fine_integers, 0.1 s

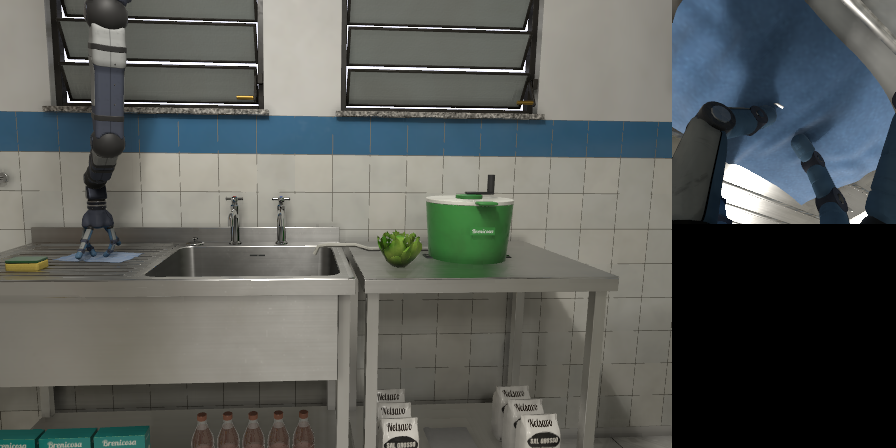R 261 161 909, 0 0 -100, -18 -98 0, 26, tips 0 -21 146, 115 0 129, 0 21 146, -111 0 132. Base. Camera -1389 -532 1229, 99 -6 -13, -6 -100 1
26123,16084,90946,31273,-2779,59,2561,0,-2059,14581,11481,-3,12887,-10,2102,14600,-11142,-19,13203,0,0,0

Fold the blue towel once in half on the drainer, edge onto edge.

26033,16001,90679,31264,-2788,45,2899,0,-2085,14690,11510,-4,12855,-11,2103,14701,-11478,-26,12870,3,-1,0
